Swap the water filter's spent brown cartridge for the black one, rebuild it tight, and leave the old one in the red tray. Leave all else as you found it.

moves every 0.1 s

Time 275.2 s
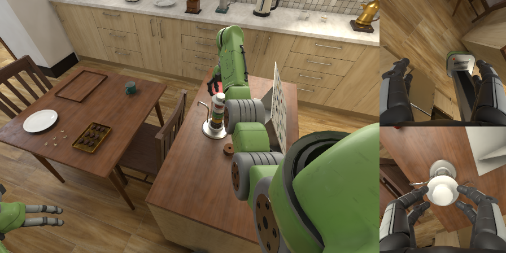C551 R535639411500600500579500438054t519465646i518536646m482535646r482465646e537594336 L388649278500600499588501547126t518574647i518426647m482426647r482574647e440612227 E472550

R500498498500444500500
R500498498500444500500
R500499498500457500500
R500499498500478500500
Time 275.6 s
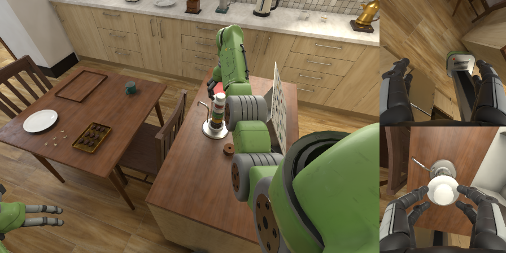C551 R535639411501600500600499502054t519465646i518536646m482535646r482465646e537590335 L388649278500600499588501547126t518574647i518426647m482426647r482574647e440612227 E472550

R500499498
hold
hold
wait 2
R500499499
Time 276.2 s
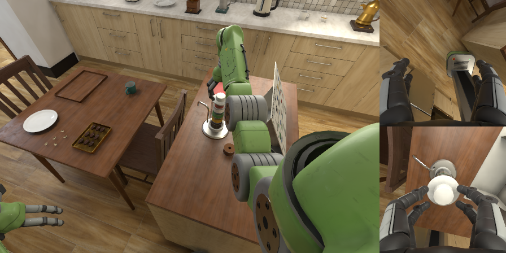C551 R535639411500600500600500504054t519465646i518536646m482535646r482465646e537590335 L388649278500600499588501547126t518574647i518426647m482426647r482574647e440612227 E472550

hold
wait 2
Rt500504500i500495500m500495500r500504500
hold
Rt500504500m500495500r500504500
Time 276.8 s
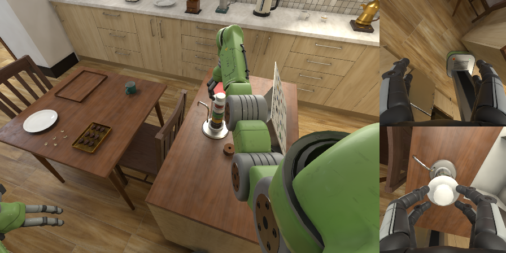C551 R535639411500600500600500504048t519468646i518533646m482532647r482467646e537589335 L388649278500600499588501547126t518574647i518426647m482426647r482574647e440612227 E472550

Rt500504500i500496500m500495500r500504500
Rt500504500i500496500m500495500r500504500
Rt500504500i500496500m500495500r500504500
Rt500504500i500496500m500495500r500504500
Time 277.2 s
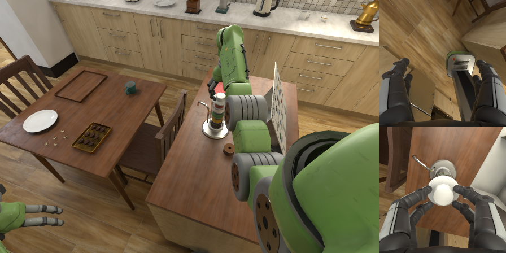C551 R535639411500600500600500504039t519473646i518528646m482527647r482471646e537589335 L388649278500600499588501547126t518574647i518426647m482426647r482574647e440612227 E472550

Rt500504500i500496500m500495500r500504500
Rt500504500i500496500m500495500r500504500
Rt500504500i500496500m500495500r500504500
Rt500504500i500496500m500495500r500504500
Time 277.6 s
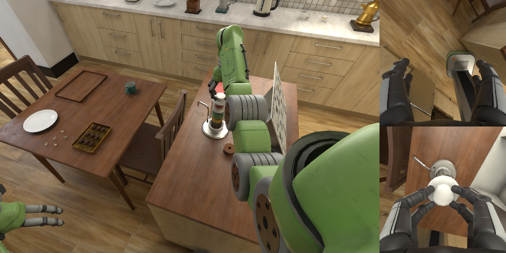C551 R535639411500600500600500504030t519478646i518524646m482521647r482476646e537589335 L388649278500600499588501547126t518574647i518426647m482426647r482574647e440612227 E472550

Rt500504501i500499501m500499500r500504501
Rt500499500i500501500r500504500
Rm500501500r500504500
R499499498500512500500r500505500
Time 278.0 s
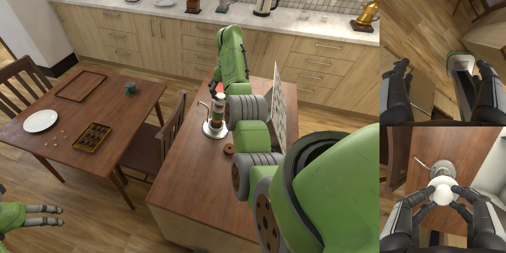C551 R535639411500600500600500504030t519478647i518524647m482521647r482480646e537589335 L388649278500600499588501547126t518574647i518426647m482426647r482574647e440612227 E472550

R499499499501534500500r500505500
R499499499501550500500r500501500
R500499498500556500500t500510497i500485495m500484494r500513494
R501499499500556500500t500520492i500470488m500469486r500527486
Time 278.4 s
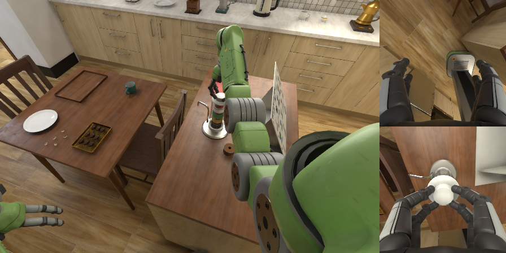C551 R535639411500600500584500445029t519479646i518524646m482519646r482484646e537593336 L388649278500600499588501547126t518574647i518426647m482426647r482574647e440612227 E472550

R501499499500557500500t500527487i500461480m500462479r500536478
R501498499500556500500m500466481
R501498498500556500500t499525488
R501498498500556499500i500464481
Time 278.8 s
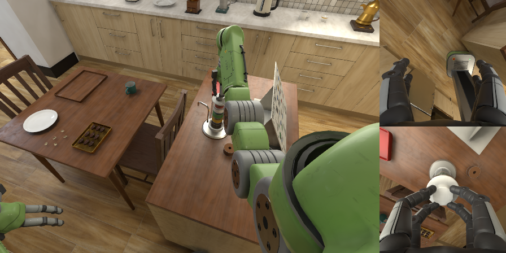C551 R535639411500600500517500402024t520481645i518521645m482516645r482485645e537596336 L388649278500600499588501547126t518574647i518426647m482426647r482574647e440612227 E472550

R501498498500557499500
R501498497500556500500
R501499497500556500500
R501499497500556500500
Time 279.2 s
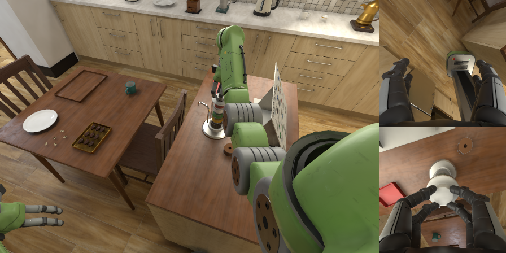C551 R535639411500600500440500420024t520481645i518521645m482516645r482485645e537599336 L388649277500600499588501547126t518574647i518426647m482426647r482574647e441612226 E472550

R500499496500556500500
R500499496499556500500
R500499496499557500500
R499499496499556500500
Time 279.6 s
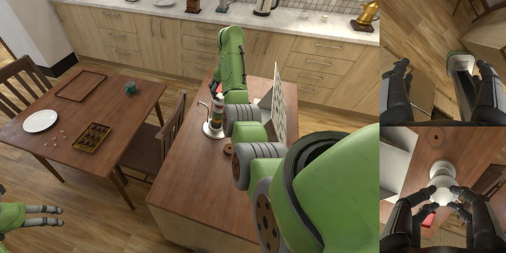C551 R535639411500600500401500489024t520481645i518521645m482516645r482485645e537600337 L388649277500600499588501547126t518574647i518426647m482426647r482574647e440612226 E472550

R499499495500556500500
R498499495500556500500
R498499495499556500500
R497499495499556501500
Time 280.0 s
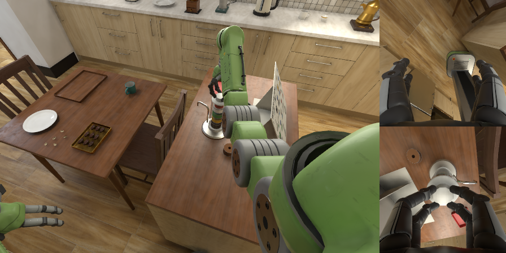C551 R535639411500600500425500566024t520481645i518521645m482516645r482485645e537602338 L388649277500600499588501547126t518574647i518426647m482426647r482574647e440612226 E472550

R497499496500556501500
R497499496500556500500
R496499497500556500500
R496499497500556501500
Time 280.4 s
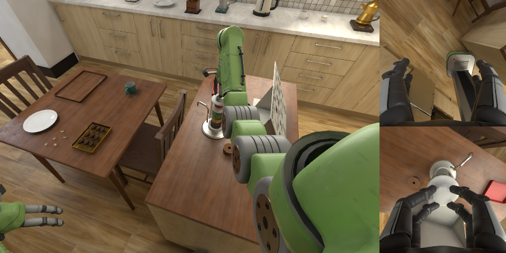C551 R535639411501600500497500600024t520481645i518521645m482516645r482485645e536603338 L388649278500600499588501547126t518574647i518426647m482426647r482574647e440612227 E472550

R496499498500555501500t498525488i501464481m501468482r501536478
R497499499500543500500
R497499499500522500500i501464481m501468482r501535479
hold
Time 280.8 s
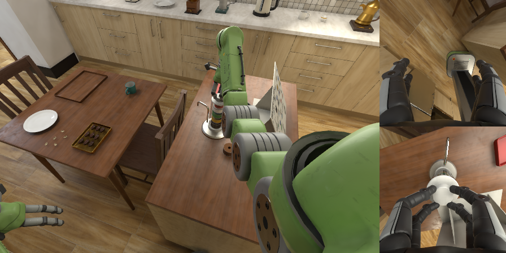C550 R535640412501600500553500585024t520481645i518521645m482516645r482485645e536602339 L388649278500600499588501547126t518574647i518426647m482426647r482574647e440612228 E472550

hold
Rt499519492i501472487m501475488r501527486
Rt500507498i500490497m500491497r500510496
R497498500501498501500t500499500i500501500m500501500r500499500
Rt500499500i500501500r500499500
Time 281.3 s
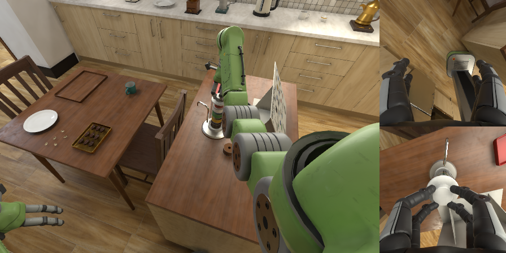C550 R535639412500600500553500585027t520479646i518522646m482517646r482483646e537602339 L388649278500600499588501547126t518574647i518426647m482426647r482574647e440612228 E472550

R497499500500498500500t500499500i500501500m500502500r500499500
R497499500500497500500t500499500i500502500m500503500r500499500
Rt499495500i500506500m500508500r500494500
R497499499500494500500t499486500i500512500m500517500r500483500
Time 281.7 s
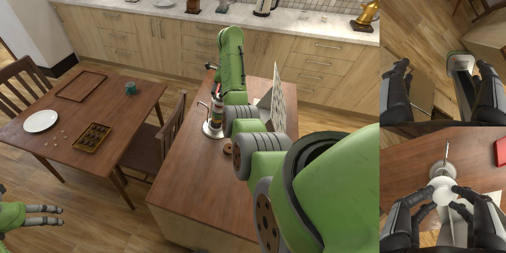C550 R535639412500600500551500586035t520475646i518526646m482522645r482478646e537602339 L388649278500600499588501547126t518574647i518426647m482426647r482574647e440612227 E472550

R497499498500476500500t499485501i500511501m500519501r500480500
R499498498500456500500t499492501i500507501m500511501r500485500
R501498497500446500500t499499500r500496500
R501498497500444500500m500499500
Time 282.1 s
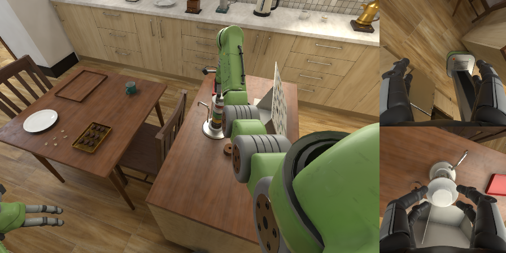C551 R535639411500600500491500600054t518465646i518535647m482536646r482463646e537602338 L388649278500600499588501547126t518574647i518426647m482426647r482574647e440612227 E472550

R501499497500444500500t500501500m500499500r500503500
R500499497500444500500
R499499497500444500500
R499498498500444500500
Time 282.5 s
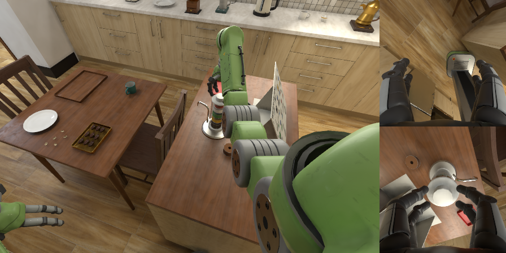C551 R535639411500600500421500562054t518465647i518535647m482535646r482465646e537602338 L388649278500600499588501547126t518574647i518426647m482426647r482574647e440612227 E472550

R499498498500444500500
R500498499500444500500
R500499498500444500500
R500500498500444500500
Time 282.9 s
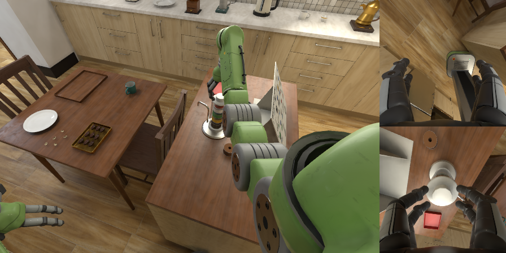C551 R535639411500600500401500484054t518465647i518535647m482535646r482465646e537600338 L388649278500600499588501547126t518574647i518426647m482426647r482574647e440612227 E472550

R500500498500444500500
R500499498500445500500
R500499498500445500500
R499499498500444500500
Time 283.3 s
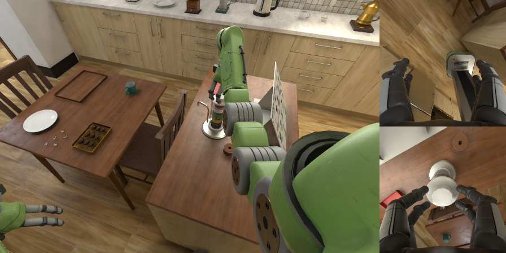C551 R535639411500600499443499418054t519465647i518535647m482535646r482465646e537598337 L388649278500600499588501547126t518574647i518426647m482426647r482574647e440612227 E472550

R499498498500444500500
R500499497500444500500
R500499498500444500500
R500498499501444500500
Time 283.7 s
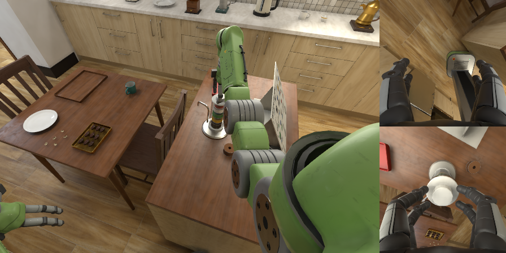C551 R535639411500600499521499402054t519465647i518535647m482535646r482465646e537595336 L388649278500600499588501547126t518574647i518426647m482426647r482574647e440612227 E472550

R499498498501444500500
R500499498500444500500
R500499498500444500500
R501499498500444500500
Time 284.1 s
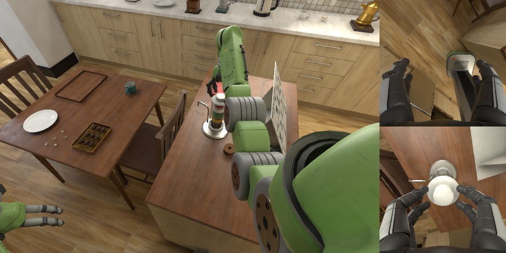C551 R535639412501600500586499449054t518465647i518535647m482535646r482465646e537592336 L388649278500600499588501547126t518574647i518426647m482426647r482574647e440612227 E472550

R501499498500444500500
R501498498500448500500
R500498498500467500500
R500499498
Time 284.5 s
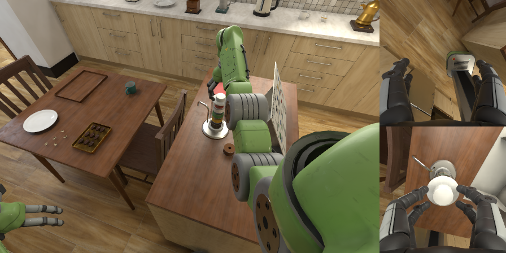C551 R535639411501600500600499506054t518465647i518535647m482535646r482465646e537588335 L388649278500600499588501547126t518574647i518426647m482426647r482574647e440612227 E472550

hold
R500499499500500500500
hold
hold
Rt500503500i500497500m500497500r500502500
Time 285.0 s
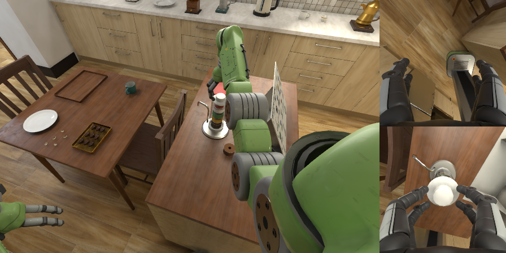C551 R535639412501600500600499507054t518465647i518535647m482535646r482465646e537588335 L388649278500600499588501547126t518574647i518426647m482426647r482574647e440612227 E472550

Rt500505500i500495500m500495500r500505500
Rt500505500i500495500m500495500
Rt500505500i500495500m500495500r500504500
Rt500505500i500494500m500495500r500504500
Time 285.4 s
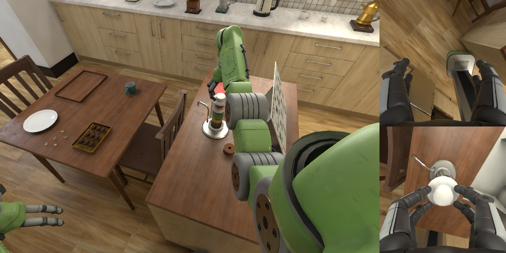C551 R535639412501600500600499507042t518471647i518529647m482530647r482470646e537588335 L388649278500600499588501547126t518574647i518426647m482426647r482574647e440612227 E472550

Rt500505500i500494500m500495500r500504500
Rt500505500i500494500m500495500r500504500
Rt500505500i500494500m500495500r500504500
Rt500505500i500494500m500495500r500504500
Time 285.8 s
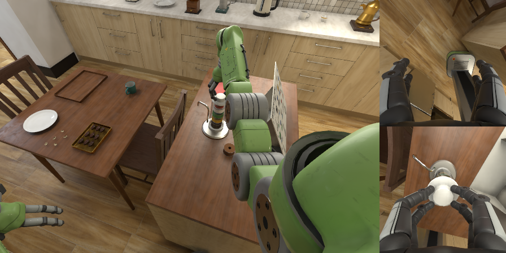C551 R535639412501600500600499507028t518478647i518522647m482524647r482474646e537588335 L388649278500600499588501547126t518574647i518426647m482426647r482574647e440612227 E472550

Rt500505500i500494500m500495500r500504500
Rt500505500i500499499m500495500r500504500
Rt500500499i500500499m500500499r500504500
R500499498500504500500t500499499m500501499r500504500
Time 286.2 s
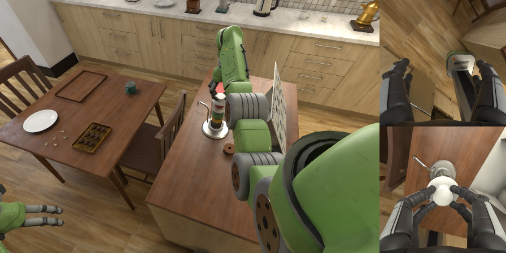C551 R535639412501600500600499506027t519479647i518522647m482522647r482479646e537588335 L388649278500600499588501547126t518574647i518426647m482426647r482574647e440612227 E472550

R500499498501523500500r500504501
R500498498501543500500t500501500m500499500r500499500
R499499498500553500500t500511497i500485495m500485496r500513495
R500499498500556500500t500518493i500474489m500475490r500524489
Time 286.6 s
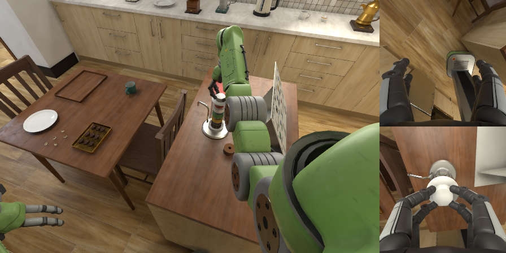C551 R535639412501600500585499448024t519481646i518521646m482519646r482482646e537591335 L388649278500600499588501547126t518574647i518426647m482426647r482574647e440612227 E472550

R500499498500556500500t500524489i500466483m500468484r500532483
R499499498500557500500t500525487i500464480m500466482r500534481
R499499499500556500500t499525487i500463480m500466482r500535480
R499498498500556500500
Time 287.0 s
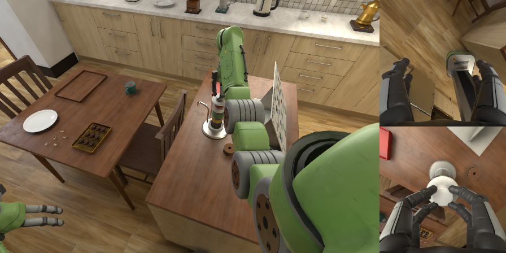C551 R535640411500600499520499402021t519482645i518519646m482518645r482483645e537594336 L388649278500600499588501547126t518574647i518426647m482426647r482574647e440612227 E472550

R499498498500556500500
R499498498500556499500
R499499498500555499500
R499499498501555500500
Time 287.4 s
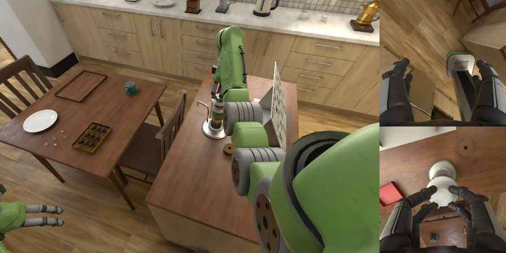C551 R535640411500600499442500418021t519482645i518519646m482518645r482483645e537597337 L388649278500600499588501547126t518574647i518426647m482426647r482574647e440612227 E472550

R499498497500556500500
R499498497500556500500
R499498497500556500500
R499498497500556500500
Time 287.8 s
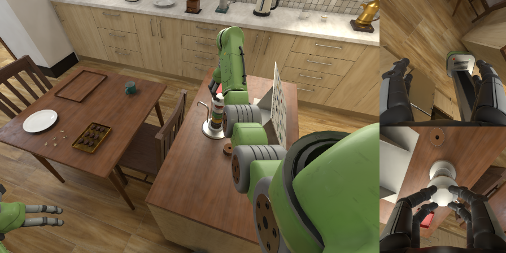C551 R535640411499600500401499486020t519482645i518519645m482517645r482483645e537600337 L388649277500600499588501547126t518574647i518426647m482426647r482574647e440612227 E472550

R499498498500556500500
R498498498500556500500
R498498498500556500500
R499498498499556500500
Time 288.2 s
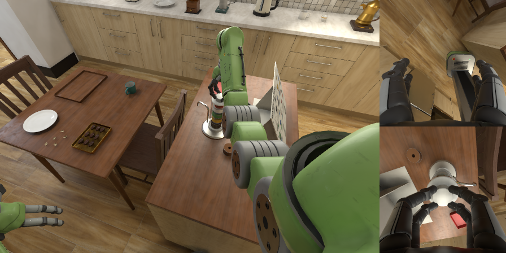C551 R535640411500600500422500563020t519482645i518519645m482517645r482483645e536602338 L388649278500600499588501547126t518574647i518426647m482426647r482574647e440612227 E472550

R498498498500556500500
R498498498500556500500
R498498498500556500500
R498498498500556500500
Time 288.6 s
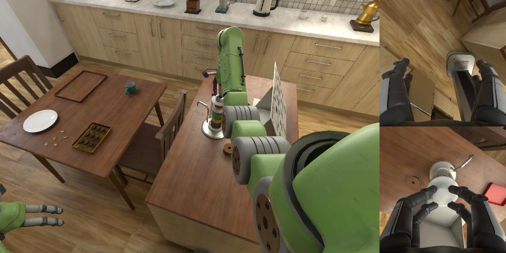C551 R535640412500600500493500600020t519482645i518519645m482517645r482483645e536602338 L388649278500600499588501547126t518574647i518426647m482426647r482574647e440612227 E472550

R498498498500555500500
R498498499500552500500
R498498499500534500500
hold
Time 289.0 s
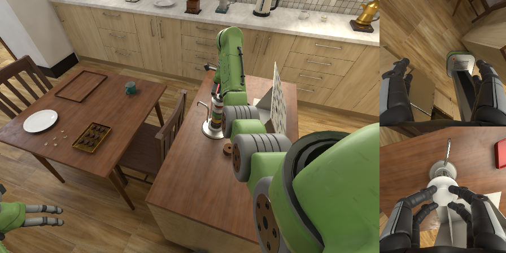C550 R535640412501600500551500586020t519482645i518519645m482517645r482483645e536602339 L388649278500600499588501547126t518574647i518426647m482426647r482574647e440612227 E472550

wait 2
Rt499513495i500480492m500482493r500519493
Rt499500500i500499500m500499500r500501500
R498498499500498501500t500499500i500501500m500501500r500499500
R498498498t500499500i500501500m500501500r500499500
R498498498500498500500t500499500i500502500m500502500r500499500
